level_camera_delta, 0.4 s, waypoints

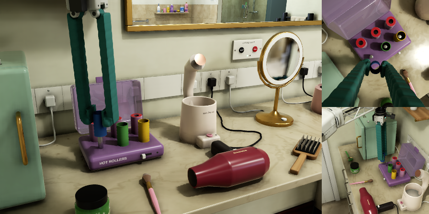R -160 274 745, 2 100 6, 95 0 -31, 32. Camera 429, 0 32 95, 100 0 0

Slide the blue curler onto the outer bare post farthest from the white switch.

R492503531501500500491
